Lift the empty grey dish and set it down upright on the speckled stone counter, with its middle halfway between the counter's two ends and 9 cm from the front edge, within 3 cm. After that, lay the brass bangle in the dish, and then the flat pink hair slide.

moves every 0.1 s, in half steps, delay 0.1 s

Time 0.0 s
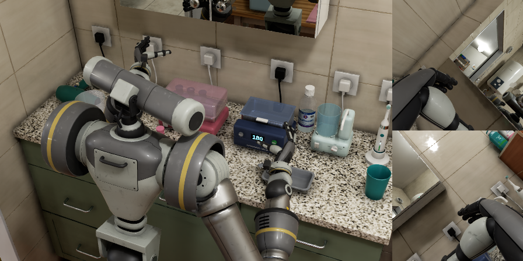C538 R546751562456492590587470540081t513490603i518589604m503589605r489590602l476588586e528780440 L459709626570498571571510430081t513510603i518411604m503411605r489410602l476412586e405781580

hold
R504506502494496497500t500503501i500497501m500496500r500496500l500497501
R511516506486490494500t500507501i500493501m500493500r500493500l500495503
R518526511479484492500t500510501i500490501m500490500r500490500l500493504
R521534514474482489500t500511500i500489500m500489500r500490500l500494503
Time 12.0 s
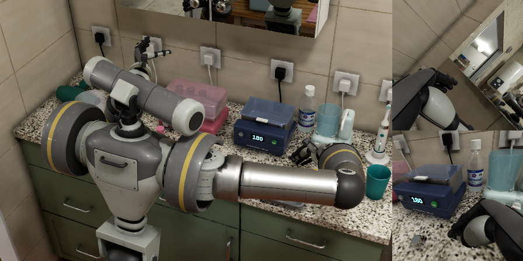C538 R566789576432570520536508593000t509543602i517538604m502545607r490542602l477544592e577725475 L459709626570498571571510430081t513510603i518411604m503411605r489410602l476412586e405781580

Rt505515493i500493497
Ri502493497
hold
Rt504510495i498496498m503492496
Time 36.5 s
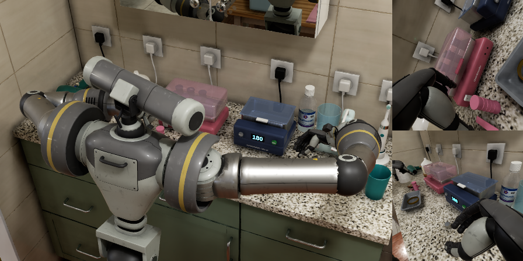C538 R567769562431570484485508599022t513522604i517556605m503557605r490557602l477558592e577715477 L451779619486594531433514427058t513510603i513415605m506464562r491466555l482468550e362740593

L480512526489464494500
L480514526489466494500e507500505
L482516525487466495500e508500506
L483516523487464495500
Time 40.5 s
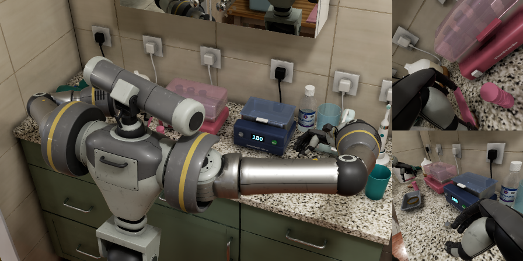C538 R567769562431570484485508599022t513522604i517556605m503557605r490557602l477558592e577715477 L444785627485599505475501403045t513500605i513422606m506463553r492465548l482465543e365742594

L515480478500534500500
L517482477500538500500
L518486478500538500500
L519492477500536500500
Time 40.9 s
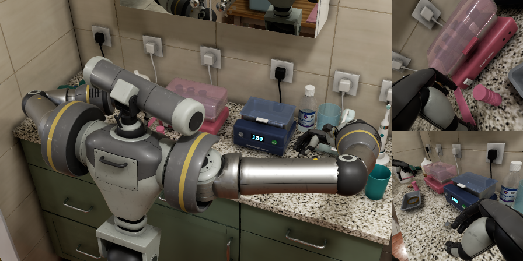C538 R567769562431570484485508599022t513522604i517556605m503557605r490557602l477558592e577715477 L448781622487599509449501414045t513500605i513422606m506463553r492465547l482465543e362740593

L522496477499536499500
L522500477499538499500
L522502477500538500500
L524502476500536500500
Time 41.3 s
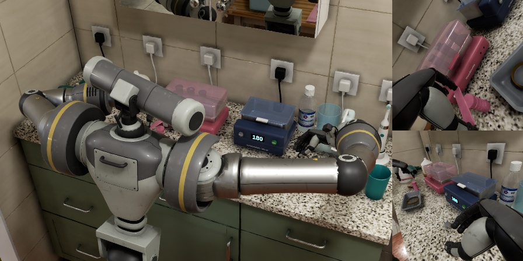C538 R566769562431570484485508599022t513522604i517556605m503557605r490557602l477558592e577715477 L453781617490599512427501432045t513500605i513422606m506463553r492465547l482465543e361739593

L525502477500536500500
L524502478500536500500e500492503
L522502477499536499500e501490504
L522502477499538499500
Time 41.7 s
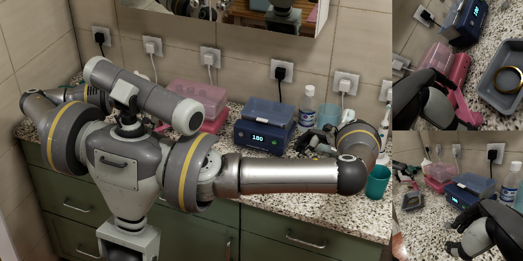C538 R566769562431570484485508599022t513522604i517556605m503557605r490557602l477558592e577715477 L459781612494599514411501454045t513500605i513422606m506463553r492465547l482465543e361738594

L524504478500538500500
L524504478500536500500
L522506477500536500500
L522508480500536500500
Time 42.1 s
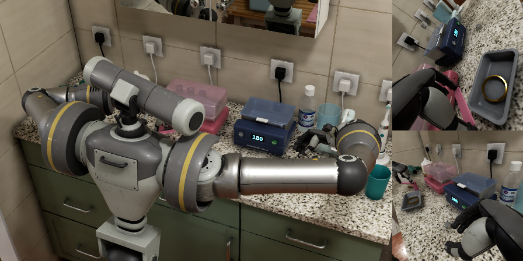C538 R566769562431570484485508599022t513522604i517556605m503557605r490557602l477558592e577715477 L464782608498599516402501481045t513500605i513422606m506463553r492465547l482465543e364738595

L522510483499536499500
L522512483499538499500
L519512482500538500500
L519514482500536500500
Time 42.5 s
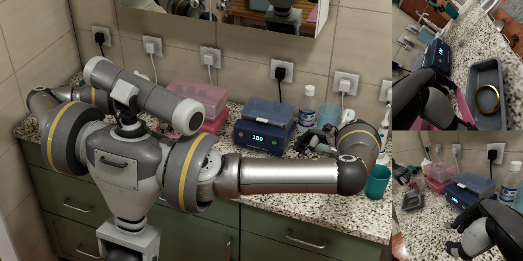C538 R567769562431570484485508599022t513522604i517556605m503557605r490557602l477558592e577715477 L469785604503599515401501510045t513500605i513422606m506463553r492465547l482465543e367739597

L520516484500536500500
L519516485500538500500
L519516485500538500500
L518518487500536500500
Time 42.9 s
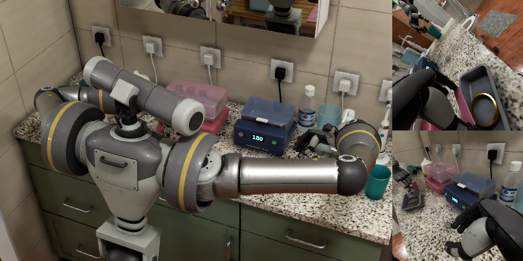C538 R567769562431570484485508599022t513522604i517556605m503557605r490557602l477558592e577715477 L473788600507599514407501538045t513500605i513422606m506463553r492465547l482465543e373741599

L515522486500532500500e527506508
L512538489500520500500e522512504
L510550493500508500500e517520498
L507546496
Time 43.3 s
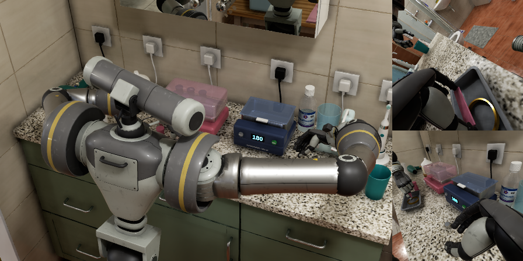C538 R567769562431570484485508599022t513522604i517556605m503557605r490557602l477558592e577715477 L477796598509599513415501552045t513500605i513422606m506463553r492465547l482465543e377744600

L503532500
L500518500
hold
hold
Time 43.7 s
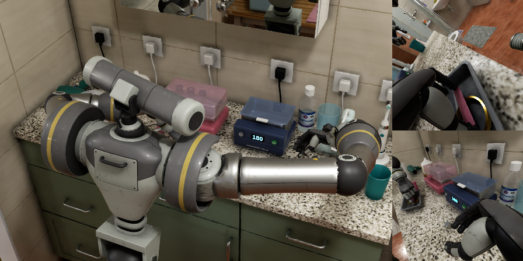C538 R567769562431570484485508599022t513522604i517556605m503557605r490557602l477558592e577715477 L477801598509599513415501552045t513500605i513422606m506463553r492465547l482465543e378746599

Lt501491501i500509501r500499499
L500502500t501497500i500503500r500499500
Lt500501500i500499500r500501500
Lr500501500
Lt500501500i500499500
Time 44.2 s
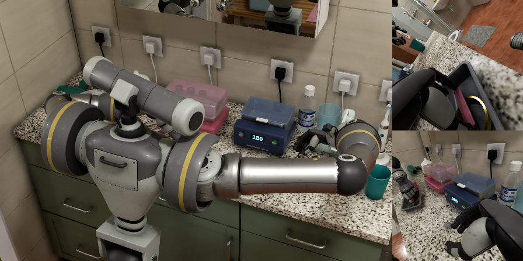C538 R567769562431570484485508599022t513522604i517556605m503557605r490557602l477558592e577715477 L477801598509599513415501552048t513502605i513420606m506463553r492465547l482465543e378746599

L500496500t500501500
L499470499t500503500i500498500
L499442499t500503500i500497500
L492430500503500497500t500503500i500497500m500500502r500500502l500500501
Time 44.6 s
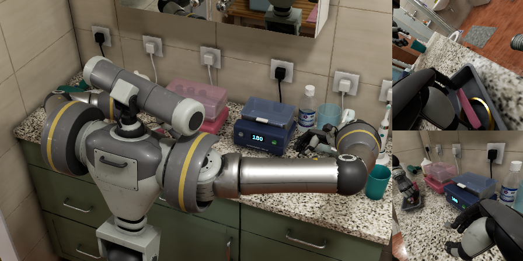C538 R566769562431570484485508599022t513522604i517556605m503557605r490557602l477558592e577715477 L477794598509599513415501552052t513505605i513418606m506463553r492465547l482465543e377743600

L480432502507500496500t500503499i500497499m500500505r500501503l500501503
L469444504517496492500i500497499m500501506r500501506
L462460505526494487500i500497499m500501506l501502503
L454468507528492483500m500500504l501501503
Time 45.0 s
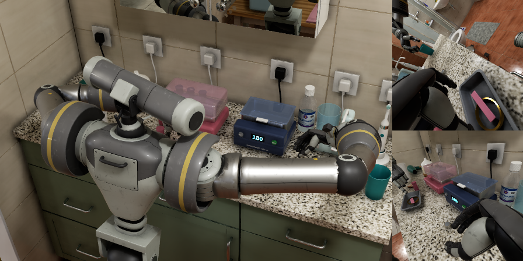C538 R567769562431570484485508599022t513522604i517556605m503557605r490557602l477558592e577715477 L471782599514596526413500550055t513507604i513415605m506464559r492467553l482467546e368737597

L450470508528492483500i500499500m500500503r500500502
L447472508530494483500t500501500i500499500r500500502
L449472509532494484500l500500502
L450472508529492484500
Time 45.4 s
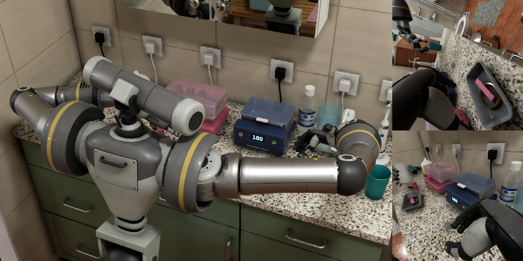C538 R566769562431570484485508599022t513522604i517556605m503557605r490557602l477558592e577715477 L460775601524585548411500545057t513508604i513413605m506464562r492467555l482467549e352733588

L451474509529492484500
L459478508525494485500
L470484506517496489500
L486492502
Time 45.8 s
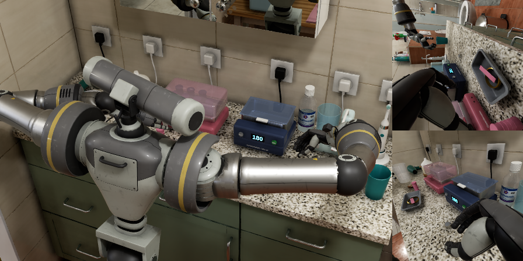C538 R566769562431570484485508599022t513522604i517556605m503557605r490557602l477558592e577715477 L451770603529572563409501541057t513508604i513413605m506464562r492466555l482467550e341728577

L496498501503500500500
hold
L500500500
hold
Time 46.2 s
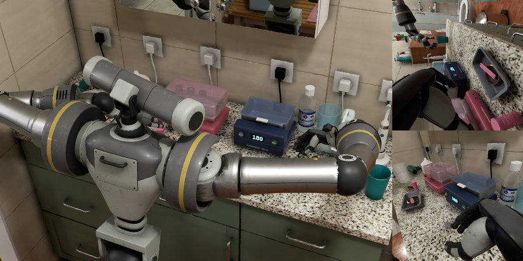C538 R566769562431570484485508599022t513522604i517556605m503557605r490557602l477558592e577715477 L450769603529571564409500541057t513508604i513413605m506464562r492466555l482467550e340728577

hold
hold
hold
hold
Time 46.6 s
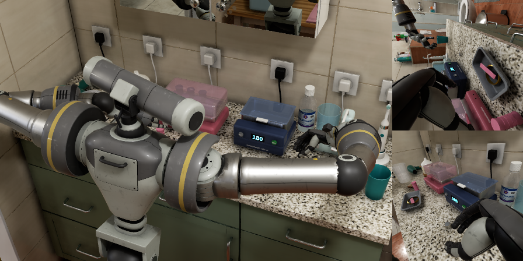C538 R567769562431570484485508599022t513522604i517556605m503557605r490557602l477558592e577715477 L450769603529571564409500541057t513508604i513413605m506464562r492466555l482467550e340728577

hold
hold
hold
hold
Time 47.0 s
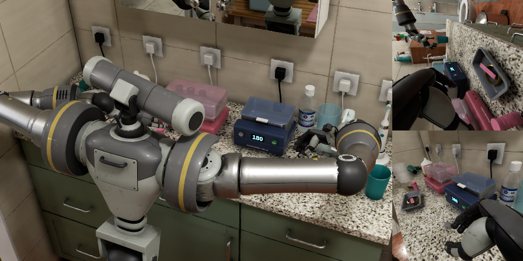C538 R567769562431570484485508599022t513522604i517556605m503557605r490557602l477558592e577715477 L450769603529571564409500541057t513508604i513413605m506464562r492466555l482467550e340728577

done
